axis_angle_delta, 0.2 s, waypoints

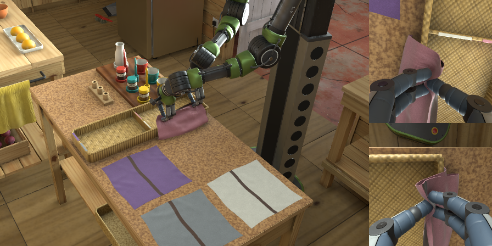R 406 50 81, -3 18 -98, -34 92 18, 0, tips 0 -5 142, 12 6 144, -12 7 145. L 562 103 82, 4 -9 -100, 32 -94 10, 0, tips 0 4 141, 12 -7 144, -12 -7 144. Base. Camera 1007 1490 1183, -28 -74 -61, -94 34 3

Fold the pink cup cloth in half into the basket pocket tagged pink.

right position: 1.0 -3.2 -2.5; rotation: -0.63 -0.02 -0.78 2.6; thumb: 0.0 1.3 -0.6; index: 0.0 -1.1 -0.5; middle: 0.0 -1.1 -0.5
left position: 1.1 -4.0 -2.5; rotation: 0.20 -0.34 -0.92 1.6; gripper: 0.0; thumb: 0.0 -1.2 -0.6; index: 0.0 0.9 -0.4; middle: 0.0 1.1 -0.5
base: 0.0 0.0 0.0
